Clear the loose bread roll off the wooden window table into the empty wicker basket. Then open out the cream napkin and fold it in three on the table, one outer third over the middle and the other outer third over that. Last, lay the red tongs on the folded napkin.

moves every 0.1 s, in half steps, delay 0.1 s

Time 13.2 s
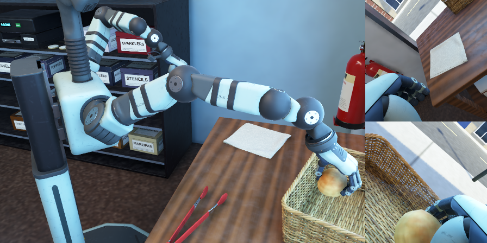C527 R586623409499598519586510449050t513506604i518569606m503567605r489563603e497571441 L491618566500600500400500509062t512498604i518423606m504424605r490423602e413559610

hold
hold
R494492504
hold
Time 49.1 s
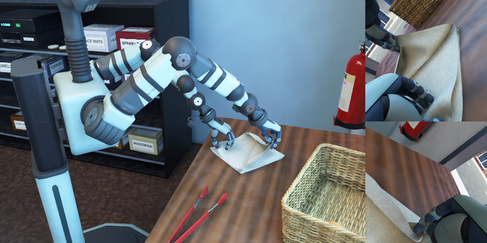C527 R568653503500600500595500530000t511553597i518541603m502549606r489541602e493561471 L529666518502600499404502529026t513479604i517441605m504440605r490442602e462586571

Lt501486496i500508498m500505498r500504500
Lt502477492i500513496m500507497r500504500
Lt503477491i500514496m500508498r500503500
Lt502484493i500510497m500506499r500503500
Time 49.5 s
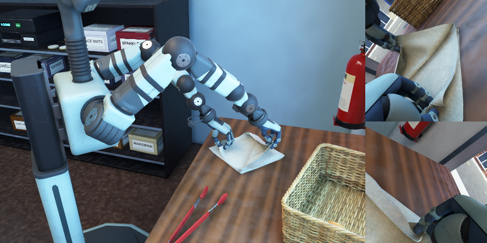C527 R568653503500600500595500530000t511553597i518541603m502549606r489541602e493561471 L529666518502600499404502529000t514461599i518451603m504448603r490446602e462586571

Lt502486493i499511496m500506499r500504500
Lt502488494r500504500
Lt501491496i499511497m500503500r500504500
Lt501495499i500509498m500501501
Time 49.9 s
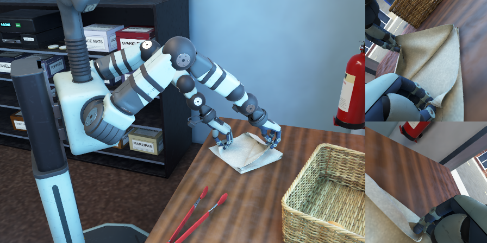C527 R568653503500600500595500530000t511553597i518541603m502549606r489541602e493561471 L529666518502600499404502529000t513460599i517450604m504452603r490451602e462586571

Lt501498500i500507499m500500501r500502500
Lt500501501i500505499r500503500
Lt500503501i500504499
Lt500504502i500502500m500499501
Lt500504502i500501500
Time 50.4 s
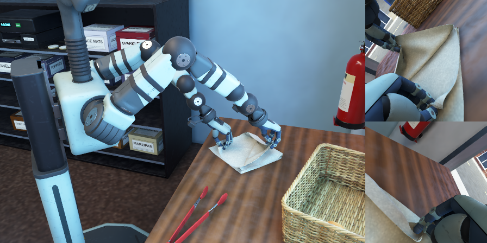C527 R568653503500600500595500530000t511553597i518541603m502549606r489541602e493561471 L529666518502600499404502529000t513463601i518452605m504451604r490454602e462586571

L496496500t500504502i500499500
Lr500501500
L497498501t500502501
hold
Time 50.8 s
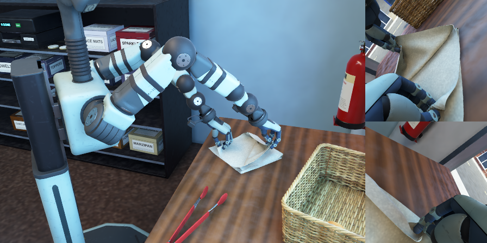C527 R568653503500600500595500530000t511553597i518541603m502549606r489541602e493561471 L529666518502600499404502529004t513468604i518452605m504451605r490455602e462585571

Lt500501500
Lt500501500
hold
hold
hold
hold
hold
hold
Lt500501500
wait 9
L497496501t500498500
Lt501494499i500503500m500501500
L497494501t501490497i500505499m500502499
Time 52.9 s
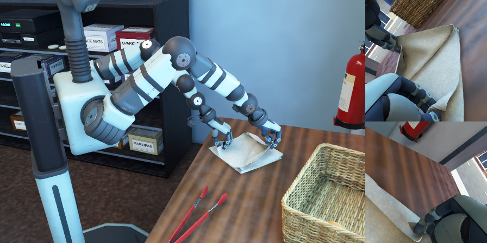C527 R568653503500600500595500530000t511553597i518540603m502549606r489541602e493561471 L529666518502600499404502529004t513468604i518452605m504451605r490455602e462585572

Lt501491497m500503499
L497496501i500504498r500501500
L497496501t501494498
L500490500
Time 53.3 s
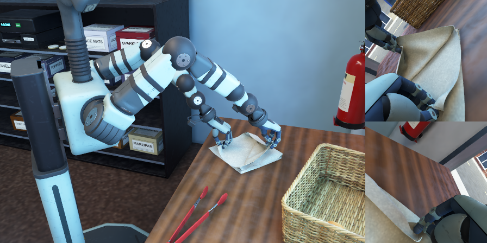C527 R568653503500600500595500530000t511553597i518540603m502549606r489541602e493561471 L529665518502600499404502529000t513464603i518453604m504453604r490456602e462585572

L500486500
L501480498i499505499
L503476499
L504476500m500501500
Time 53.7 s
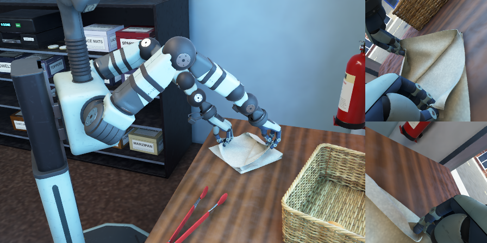C527 R568653503500600500595500530000t511553597i518540603m502549606r489541602e493561471 L530662517502600499404502529000t513464603i518453605m504453604r490456602e461584571

L504478500t501494498r500501500
L501484498i500505498
Lm500501500
L497498501t501493498
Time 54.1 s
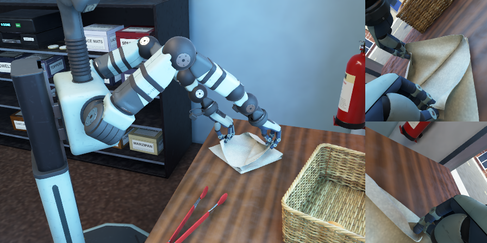C527 R568653503500600500595500530000t511553597i518540603m502549606r489541602e493561471 L531658517502600499404502529000t513464603i518453605m504454604r490457602e461582570

hold
R498494499 L495494502i499506498
R507474490500502496500 L487470501499502497500m500502499r500501500
R514450480501504494500 L478444499499504497500t501493497
R515438476502504495500 L474432499499504497500i500507498
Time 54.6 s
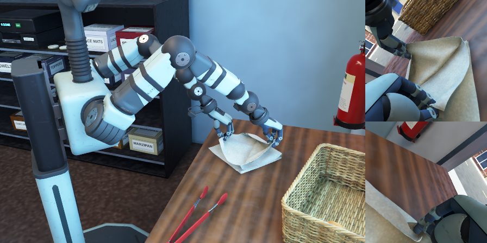C527 R570648501502600500596498528000t511553597i518540603m502549606r489541602e492559470 L529652517503600499405503530000t513463603i517453605m504454604r490458602e459577572

R517438477502502495500 L474432499498504495500
R518438475501502494500 L477432498498504495500
R517436477501502494500 L477432496499504497500
R513434477501502494500 L476428489498506495500e478470510
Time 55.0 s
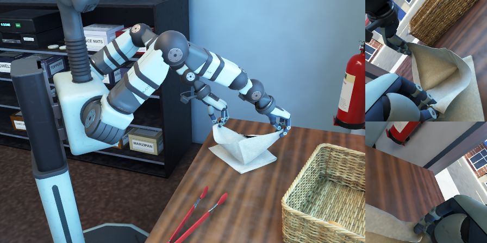C527 R574637496506600502596494527000t511553597i518540603m502549606r489541602e489556466 L525640517506600498406507533000t513464603i518453605m504455604r490458602e454571574

R510432474502502495500 L478426486498506495500e479472508
R507430475502502495500 L479426484498506495500e478472499
R507428475501504494500 L482426481498504495500
R504430476501504494500 L482426481498504495500
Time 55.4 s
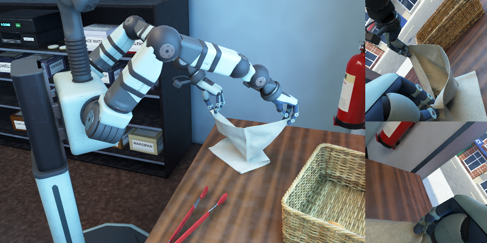C527 R577620490511599503596489524000t511553597i518540603m502549606r489541602e483551462 L521622513510599496408511537000t513464603i518453605m504455604r490458602e447562575

R503428475501502494500 L481424478496506494500
R502430472501502494500 L482426477496506494500
R500430471501502492500 L481426474498506495500
R495432467501502492500 L481428469498506495500
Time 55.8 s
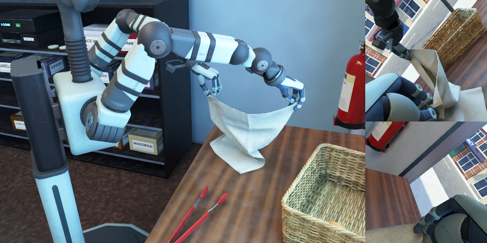C527 R578607485515599504596485523000t511553597i518540603m502549606r489541602e479548459 L518608508514599493410515540000t513464603i518453605m504455604r490458602e443557574

R493432466501502492500 L482430468497504492500
R490434465501502494500 L482432468497504492500
R488434464501504494500 L482432468496506494500
R486436463501504492500 L480432462496506494500
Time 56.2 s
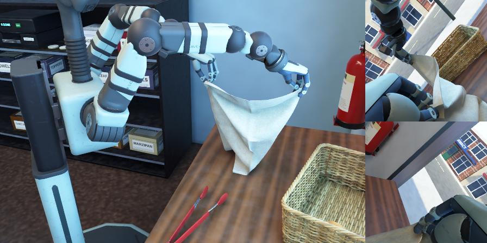C527 R578592477520598504595479521000t511553597i518540603m502549606r489541602e474545455 L515592501519598491412521543000t513464603i518453605m504455604r490458602e438551569

R483438459501502492500 L481434460495504491500e487490470
R483436459501502492500 L480434458495504491500e490492469
R485436460501504492500 L481434459497506492500
R485438460501504492500e480488511 L482436461497506492500
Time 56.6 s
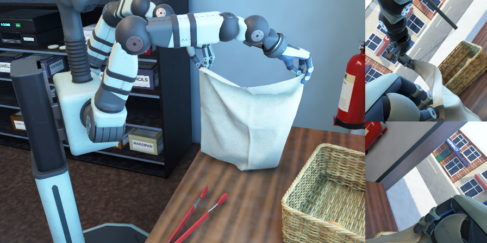C527 R575577467527596505594473518000t511553597i518540603m502549606r489541602e466543450 L511576490524596487416527546000t513464603i518453605m504455604r490458602e433548560

R484440462501502492500e484488526 L482438463494506493500
R487460481e494494519 L486460478
R494486495
hold
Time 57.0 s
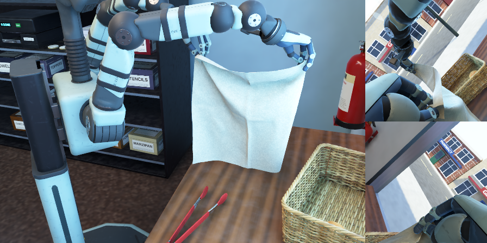C527 R573568462530595506594469517000t511553597i518540603m502549606r489541602e464541453 L509568485527595484418531548000t513464603i518453605m504455604r490458602e431546556

R499500502
hold
hold
R495494502 L493498501
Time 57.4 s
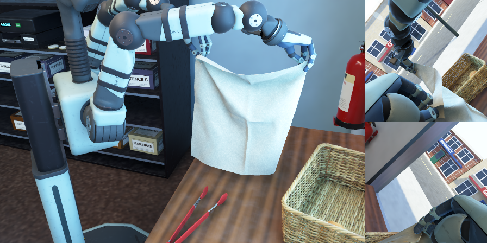C527 R573568462530595506594469517000t511553597i518540603m502549606r489541602e464541453 L509568485526595484418531547000t513464603i518453605m504455604r490458602e431546556

R494494504 L495498502
hold
hold
hold
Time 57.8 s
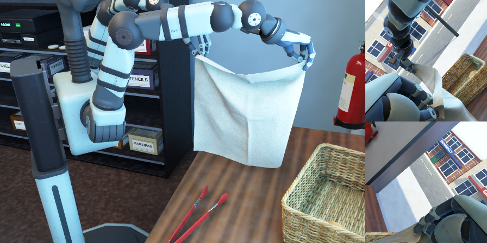C527 R573568462530595506594469517000t511553597i518540603m502549606r489541602e463541454 L509568485526595484418531547000t513464603i518453605m504455604r490458602e431546556

hold
hold
hold
hold
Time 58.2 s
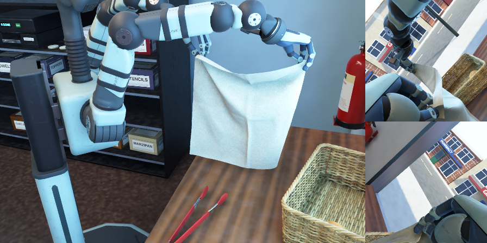C527 R573568462530595506594469517000t511553597i518540603m502549606r489541602e463541454 L509568485526595484418531547000t513464603i518453605m504455604r490458602e431546556

hold
hold
hold
hold
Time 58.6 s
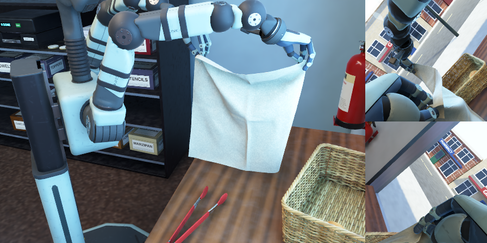C527 R573568462530595506594469517000t511553597i518540603m502549606r489541602e463541454 L509568485526595484418531547000t513464603i518453605m504455604r490458602e431546556

hold
hold
hold
hold
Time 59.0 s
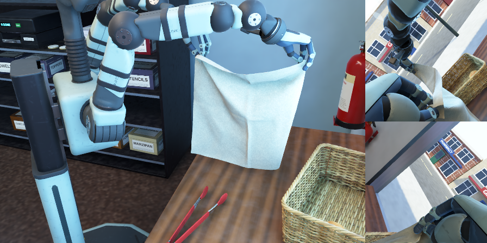C527 R573568462530595506594469517000t511553597i518540603m502549606r489541602e463541454 L509568485526595484418531547000t513464603i518453605m504455604r490458602e431546556

hold
hold
hold
hold
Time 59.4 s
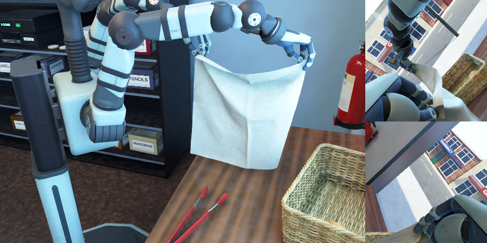C527 R573568462530595506594469517000t511553597i518540603m502549606r489541602e463541454 L509568485526595484418531547000t513464603i518453605m504455604r490458602e431546556

hold
hold
hold
hold
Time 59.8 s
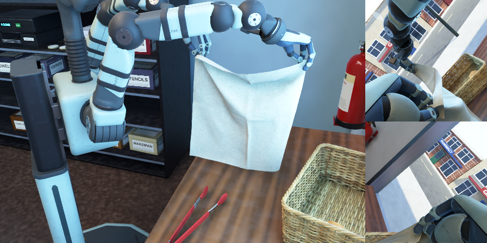C527 R573568462530595506594469517000t511553597i518540603m502549606r489541602e463541454 L509568485526595484418531547000t513464603i518453605m504455604r490458602e431546556

hold
hold
hold
hold
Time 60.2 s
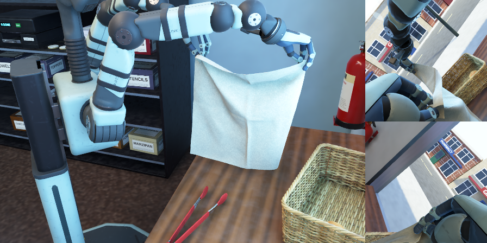C527 R573568462530595506594469517000t511553597i518540603m502549606r489541602e463541454 L509568485526595484418531547000t513464603i518453605m504455604r490458602e431546556

hold
hold
hold
hold
hold
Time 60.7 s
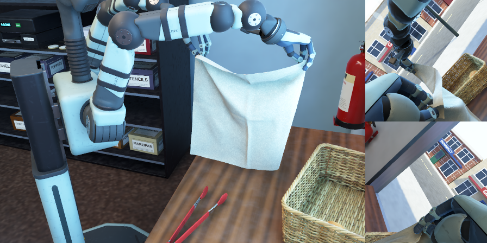C527 R573568462530595506594469517000t511553597i518540603m502549606r489541602e463541454 L509568485526595484418531547000t513464603i518453605m504455604r490458602e431546556

hold
R496498500500502500500
R498498499503514503500 L497500507492502503500
R498498499506524507500 L499500513484506506500
R499498502507528508500 L501500518480508506500
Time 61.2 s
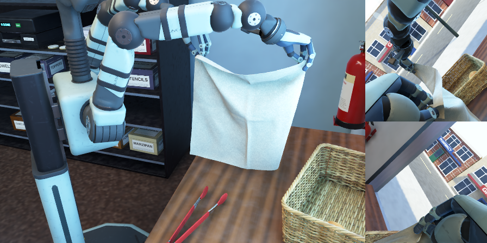C527 R573568461529596505595471510000t511553597i518540603m502549606r489541602e464541456 L509568485525595480418531547000t513464603i518453605m504455604r490458602e432547560

R500498500507530508500 L499502517480510506500
R500498496510530507500 L498502514481510509500
R498498495510530507500 L499502513481508509500
R498498495510530507500 L500502511480508506500
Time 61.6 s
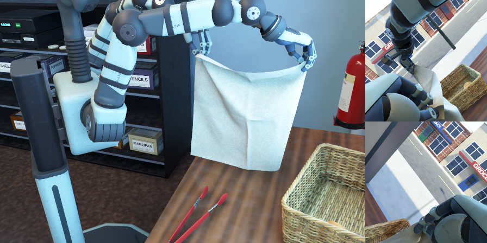C527 R573568461524597506597476490000t511553597i518540603m502549607r489541602e465541460 L509568488518592466419534548000t513464603i518453605m504455604r490458602e436550568

R499498497510530507500 L500502515480508506500
R500500500509530504500 L499502517481510509500
R498500499509532504500 L500502515481510509500
R497498497512532503500 L500502511484508506500
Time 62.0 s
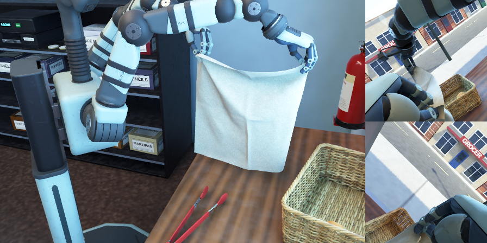C527 R574569460522597508593482466000t511552597i518541603m502549607r489541602e467542465 L509569490511587452420536548000t513464603i518453605m504455604r490458602e440555577

R498498495512530503500 L499502508488506503500
R498500495512530503500
R497498497513532501500 L497498503497500501500
R497498497511532500500
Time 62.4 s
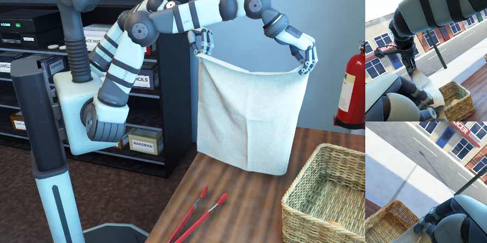C527 R574569460521597512582489445000t511552597i518541603m502550607r489541602e471543469 L510569492506582444421538548000t513464603i518453605m504455604r490458602e443559582

R499498497512530499500
R498500499512532499500
R496500498512532499500
R497500497512532499500
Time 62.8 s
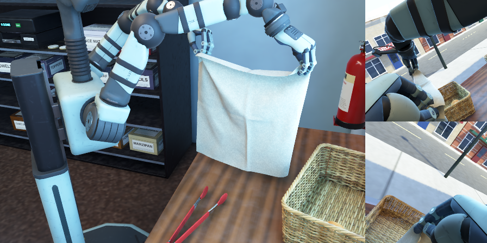C527 R575569459525596515567495426000t510552597i518541603m502550607r489541602e474546472 L510569492505582443420538547000t513464603i518453605m504455604r490458602e443559582

R497500497511530496500 L496498500
R498498499506518496500
R496498500503506499500
hold
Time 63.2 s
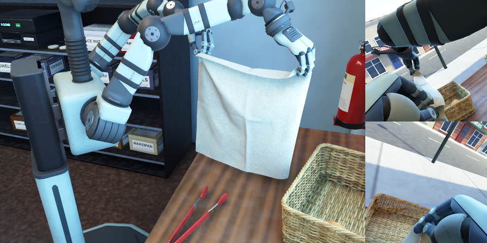C527 R575569458530594517550500414000t510552597i518541603m502550607r489541602e477548475 L510569492505582443420538547000t513464603i518453605m504455604r490458602e443559582

hold
hold
hold
R499498502 L497500501
